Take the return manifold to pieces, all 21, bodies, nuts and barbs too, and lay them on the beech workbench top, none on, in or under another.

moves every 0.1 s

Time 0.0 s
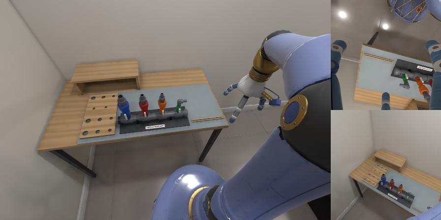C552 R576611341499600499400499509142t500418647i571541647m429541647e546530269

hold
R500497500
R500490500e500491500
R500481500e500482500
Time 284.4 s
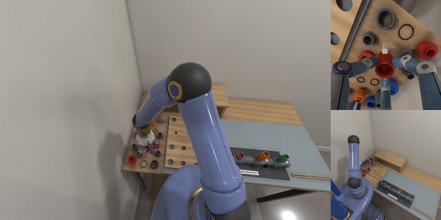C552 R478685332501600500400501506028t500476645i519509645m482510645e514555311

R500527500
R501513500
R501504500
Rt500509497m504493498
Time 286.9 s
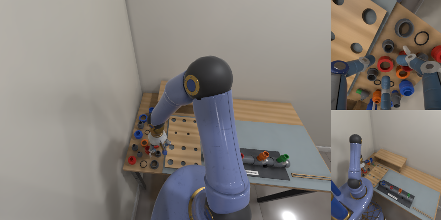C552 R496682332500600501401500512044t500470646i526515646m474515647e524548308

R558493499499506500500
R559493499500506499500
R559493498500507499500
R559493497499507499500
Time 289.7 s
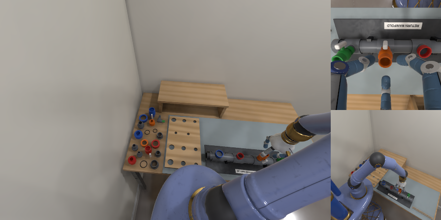C552 R627670317500600500419500558044t500470646i526515646m474515647e590546277

R500513500
R500516501
R500514500
R500508500
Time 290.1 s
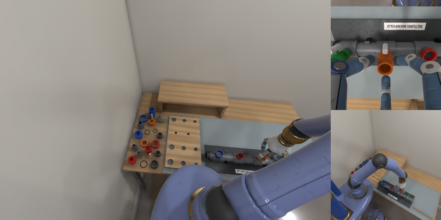C552 R628676317500600500418500558044t500470646i526515646m474515647e593549279

hold
hold
Rt500502500i498499500m502498500
Rt500508500i493496500m507496500
Rt500511500i490494500m510494500
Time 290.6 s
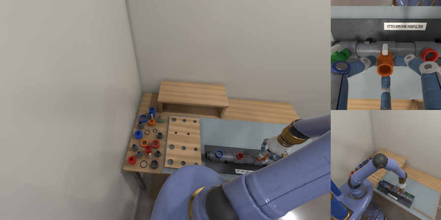C552 R627676317500600500419500558039t500472646i524514646m476514647e594550279

Rt500511500i490494500m510495500
Rt500506498i492495497m509495496
Rt500514492i483490489m518489488
Rt500523486i472484479m528483478
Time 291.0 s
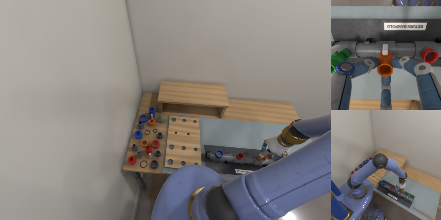C552 R627676317500600500419500558022t500479646i515509645m484509645e594550279

Rt500526485i471483478m530482477
Rm528483478
Ri473483479
Rm528482479
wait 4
R499498500
R499497500i474482479m527481479
hold
hold
R500496500
R500494500
R500491500
R499489500
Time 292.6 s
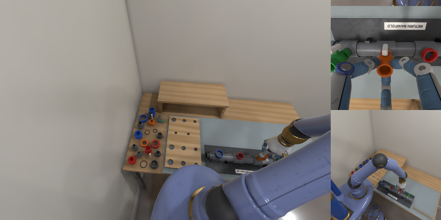C552 R627675317500600500418500558021t500480645i515509644m485509645e593549278

R499490500
R500490500
R500488500t500525485i475483481m527480479
R500489499
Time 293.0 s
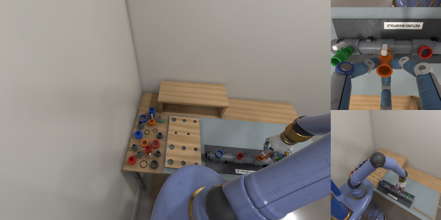C552 R627671317500600500419500558021t500480645i515509644m485510645e591547277

R500493500
hold
hold
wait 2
Rm526479478
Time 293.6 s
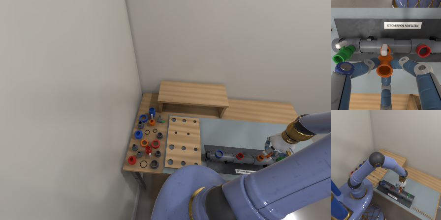C552 R627669317500600500419500558021t500480645i515508644m485509645e590546276

R500501500
hold
hold
hold
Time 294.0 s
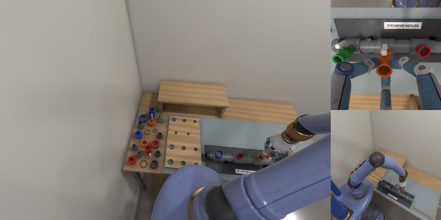C552 R627669317500600500419500558021t500479645i514508644m485509645e590546276

R495490502t500521489i481485487m521482484
R487482505500499500500t500518491i485488490m517484488
R472486512500497500500t500516492i488489492m514485490
R458498519499495500500t500514494i490491494m512487492
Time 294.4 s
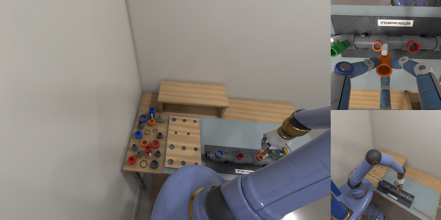C552 R619664320501600500417500556022t500478646i515508644m484508645e585543276

R451505523499495501500t500513494i492492495m510489493
R450506523500495501500i493493496m509490494
R449506522501495501500t500512495i494493497m508491495
R448507523500495500500i495493497
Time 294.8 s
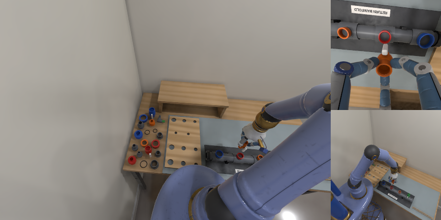C552 R598667330500600500413500550023t500478646i516508645m483507645e578541283

R449507523500495500500m507492495
R450507523500495501500t500511495
R449507522501495501500i495494497m507492496
R449507522500495501500
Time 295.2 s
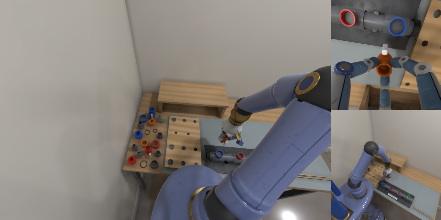C552 R580670338501600500410501544023t500478646i516508645m483507645e571541291

R448507523500494501500
R449506523500495501500
R450506522501495500500i496494497
R450507522501495500500
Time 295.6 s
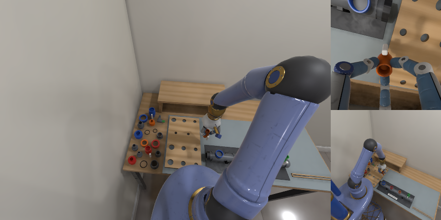C552 R556673349501600500407501536023t500478646i516508645m483508645e563544301

R449507522501495501500
R449507522500495501500
R449506522500495501500
R449506522500495500500
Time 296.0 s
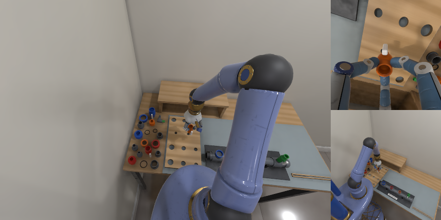C552 R535676358500600499404500529023t500478646i517508645m483508645e554549310

R449507522501495500500
R449507522501495501500
R449507522501495501500e480520520
R450507522501494501500e478522520
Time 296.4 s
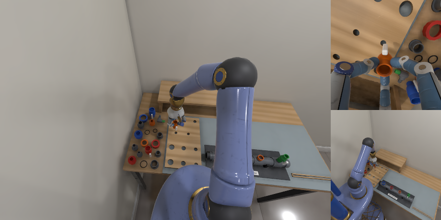C552 R516679366500600500403500523023t500478646i517508645m483508645e544556319

R451510522501495500500e475524520
R454515520500495500500e474527519
R466525515
R479533509501498501500
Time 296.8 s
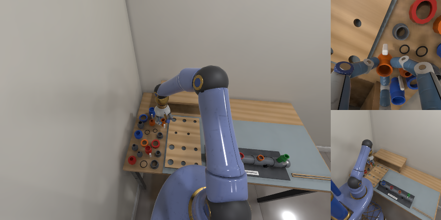C552 R497687375501600499401501516023t500478646i517508645m483508645e534567327

R491530504
R498523501
R501512501
R501504500
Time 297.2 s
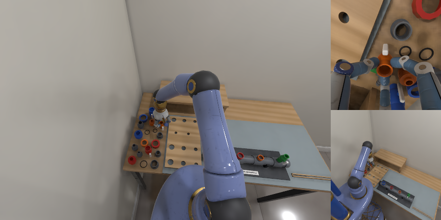C552 R495695376500600500401500516023t500478645i517508645m483508645e531574331

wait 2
Rt500508497i496496498m505495497
Rt500503499i499499499m502498499
Rt500499500i501500500m499500500
Rt500499500i501500500m499500500
Rt500498500i502501500m498500500
Rt500498500i502501500m498501500
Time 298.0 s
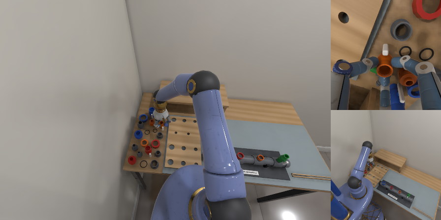C552 R496695375500600500401500516027t500476646i518509645m482509646e531574331

Rt500497500i503501500m497501500
Rt500499500i502501500m498501500
Rt500499501i503502501m497503501
Rt500499501i503503501m497503501
Rm497503501
Rt500499500i502502501m498502500
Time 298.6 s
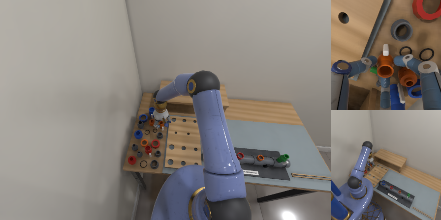C552 R496695375500600500401500516036t500473647i523512646m477512646e531574331

Rm499502500
hold
Ri500501500
R500498500
R501487500
R504476498
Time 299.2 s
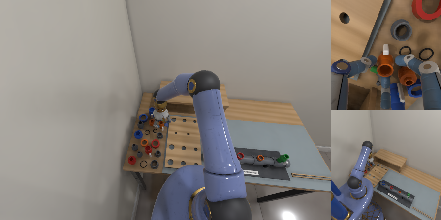C552 R496694375500600500401500516038t500473646i524514647m476514646e531573330

R519472493500501500500
R535477486500503500500t500498500i502501500m498501500
R547484482499504500500
R552490480499504500500
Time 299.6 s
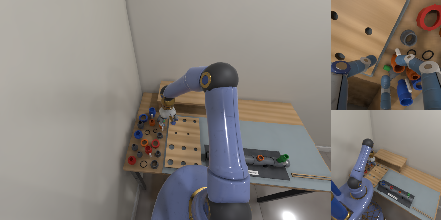C552 R505685372500600501402499519040t500472646i524514647m476514646e539562324

R554493480499504499500
R554493479499505499500
R553493480499505500500
R553494480500504500500
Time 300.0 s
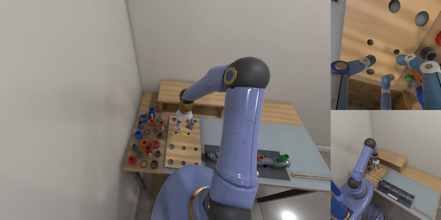C552 R530681362500600500403500526042t500471646i525515647m475515646e551554317

R553494480500504499500
R553494479499505499500
R553493479499505500500
R553493480499504500500
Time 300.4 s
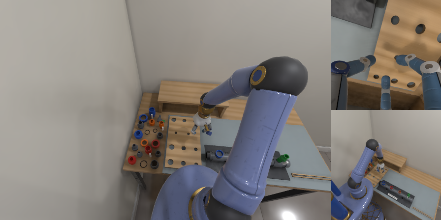C552 R552678353500600501405500532042t500471646i525515647m474515646e562549308

R553494479499504499500
R553494480500504499500
R553493480500505500500
R554493480500505500500
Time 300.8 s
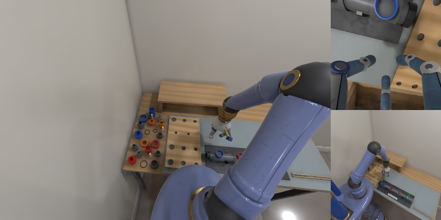C552 R574676345500600501407499538042t500471646i525515647m474515646e573546298

R553494479499505499500
R553494479499504499500
R553493479500504499500
R553493479500504500500
